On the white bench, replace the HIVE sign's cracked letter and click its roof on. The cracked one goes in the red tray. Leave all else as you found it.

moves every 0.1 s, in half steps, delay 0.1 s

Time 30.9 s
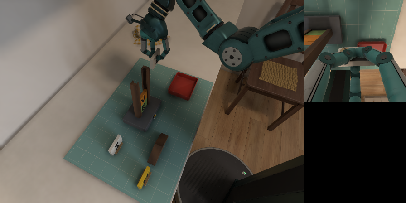C556 R502611377500600501583499556005t500495652i506504652m482511651e558571338

R580566514499498498500
R580566514498498496500
R579568512498498496500
R571568509498498496500
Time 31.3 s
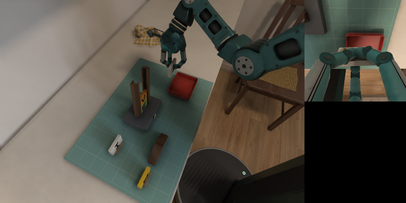C556 R521626380501600500582499557006t500495652i506504652m482511651e568577335

R558564507500498496500
R543554504
R526542502t500524484i473485477m527485482
R512526501t500525483i472484475m528484481
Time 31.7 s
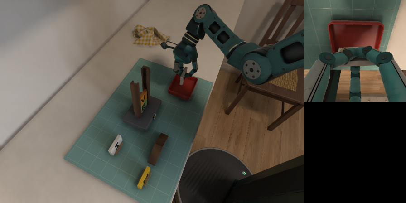C556 R534639382504600499581498558006t500495652i506504652m482511651e574579333

R504512498
R502504499
hold
hold
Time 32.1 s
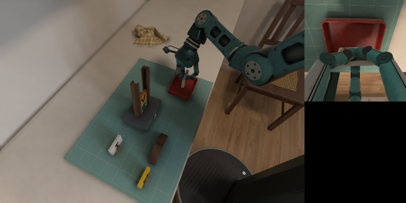C556 R535643382504600499581497558005t500495652i506503652m482511651e575579332

hold
R497502499501502502500
R497508499503504505500
R501514497504506507500
R501518497505506509500
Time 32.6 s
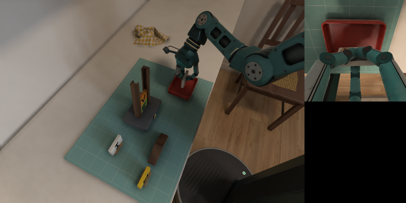C556 R535644382502600500582498557005t500495652i506503652m482511651e575580332

R500522496504504507500
R500522496503504505500t500523485i474485479m525485484
R499520498t500521487i476486481m523487486
R499516498
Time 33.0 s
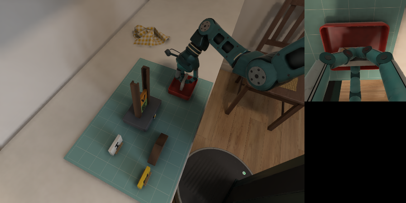C556 R535649381497600503584501554005t500495652i506504652m482511651e577581329

R498510501
R501506502t500516490i481489486m518490490
R500504500t500506497i493496496m507496497
R500504500t500499500i501500500m499500500
